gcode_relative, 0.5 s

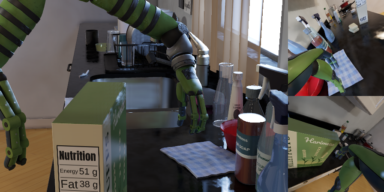R 571 3 1168, 0 0 -100, 100 0 0, 118, tips 15 -28 141, 23 110 144, 6 110 144. L 454 679 987, 0 -1 -100, -90 44 0, 62, tips 15 -1 145, 23 -78 144, 6 -78 144. Camera 1127 -334 1408, -61 75 -27, 78 63 0

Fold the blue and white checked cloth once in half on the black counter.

T2 G91 G1 X1.0 Y-1.0 Z-4.6 A0.0 B0.0 C0.0 S60.5
T2 M100 (thumb) -0.9 0.6 -0.9
T2 M100 (index) 0.0 -3.3 0.0
T2 M100 (middle) 0.0 -2.5 0.0
